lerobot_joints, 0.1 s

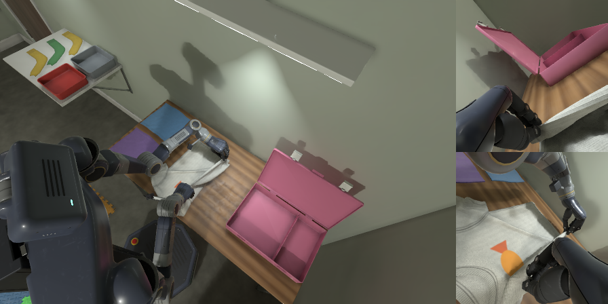R joints -19 0 -33 112 -9 -75 13, 318 73 92, 2 1 -100, 78 62 2, 0, tips 15 37 125, 22 51 126, 4 50 125, -12 47 122, -28 49 109. L joints 12 39 8 41 61 -79 -96, 611 152 60, 20 -43 -88, -38 79 -47, 0, tips 14 -40 124, 22 -50 126, 5 -50 125, -13 -47 122, -28 -49 109. Torso joints 605. Base. Camera 252 -308 1161, 32 38 -87, 82 -56 6
{"right_j1.pos": -19.2, "right_j2.pos": -0.3, "right_j3.pos": -33.0, "right_j4.pos": 112.4, "right_j5.pos": -9.1, "right_j6.pos": -74.7, "right_j7.pos": 13.1, "right_grip.pos": 0, "right_thumb_x.pos": 14.9, "right_thumb_y.pos": 37.1, "right_thumb_z.pos": 124.8, "right_index_x.pos": 21.7, "right_index_y.pos": 50.9, "right_index_z.pos": 125.9, "right_middle_x.pos": 3.7, "right_middle_y.pos": 50.5, "right_middle_z.pos": 125.4, "right_ring_x.pos": -12.2, "right_ring_y.pos": 47.2, "right_ring_z.pos": 121.8, "right_little_x.pos": -27.8, "right_little_y.pos": 49.0, "right_little_z.pos": 109.2, "left_j1.pos": 12.1, "left_j2.pos": 39.5, "left_j3.pos": 8.4, "left_j4.pos": 41.0, "left_j5.pos": 61.1, "left_j6.pos": -78.6, "left_j7.pos": -95.6, "left_grip.pos": 0, "left_thumb_x.pos": 14.3, "left_thumb_y.pos": -40.1, "left_thumb_z.pos": 124.2, "left_index_x.pos": 21.7, "left_index_y.pos": -50.1, "left_index_z.pos": 125.6, "left_middle_x.pos": 5.0, "left_middle_y.pos": -50.2, "left_middle_z.pos": 125.4, "left_ring_x.pos": -12.6, "left_ring_y.pos": -47.3, "left_ring_z.pos": 121.6, "left_little_x.pos": -27.6, "left_little_y.pos": -49.0, "left_little_z.pos": 109.4, "t1.pos": 604.6, "forward.pos": 0.0, "left.pos": 0.0, "turn_left.pos": 0.0}

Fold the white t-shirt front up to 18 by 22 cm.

{"right_j1.pos": -20.9, "right_j2.pos": 0.5, "right_j3.pos": -34.6, "right_j4.pos": 108.6, "right_j5.pos": -10.0, "right_j6.pos": -72.0, "right_j7.pos": 15.5, "right_grip.pos": 0, "right_thumb_x.pos": 19.6, "right_thumb_y.pos": 73.5, "right_thumb_z.pos": 106.2, "right_index_x.pos": 18.5, "right_index_y.pos": 30.3, "right_index_z.pos": 115.6, "right_middle_x.pos": 4.8, "right_middle_y.pos": 40.2, "right_middle_z.pos": 119.6, "right_ring_x.pos": -12.2, "right_ring_y.pos": 47.2, "right_ring_z.pos": 121.8, "right_little_x.pos": -27.8, "right_little_y.pos": 49.5, "right_little_z.pos": 109.1, "left_j1.pos": 13.9, "left_j2.pos": 40.5, "left_j3.pos": 9.5, "left_j4.pos": 36.1, "left_j5.pos": 63.1, "left_j6.pos": -79.8, "left_j7.pos": -100.6, "left_grip.pos": 0, "left_thumb_x.pos": 19.4, "left_thumb_y.pos": -73.5, "left_thumb_z.pos": 106.6, "left_index_x.pos": 18.6, "left_index_y.pos": -29.5, "left_index_z.pos": 115.6, "left_middle_x.pos": 4.5, "left_middle_y.pos": -40.8, "left_middle_z.pos": 120.3, "left_ring_x.pos": -12.6, "left_ring_y.pos": -47.4, "left_ring_z.pos": 121.6, "left_little_x.pos": -27.6, "left_little_y.pos": -48.9, "left_little_z.pos": 109.4, "t1.pos": 604.6, "forward.pos": 0.0, "left.pos": 0.0, "turn_left.pos": 0.0}
